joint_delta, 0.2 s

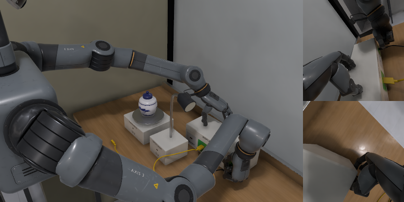R joints 38 31 -25 70 58 -97 121, 621 -207 39, -1 77 -64, -20 -63 -75, 0, tips 15 35 108, 25 55 110, 6 45 63, -14 43 57. L joints 81 20 -96 36 -50 37 140, 705 -61 113, 2 -2 -100, -60 80 -2, 58, tips 18 -9 123, 27 -83 125, 6 -84 125, -16 -84 121. Torso joints 661. Base. Camera 13 -675 766, 46 72 -52, 83 -55 -2

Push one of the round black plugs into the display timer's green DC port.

R518494496472500507492500t507519489i499480484m500500500r500500500 L489493505489505496487502t503501500i500500500m500500500r500499500 B500500500
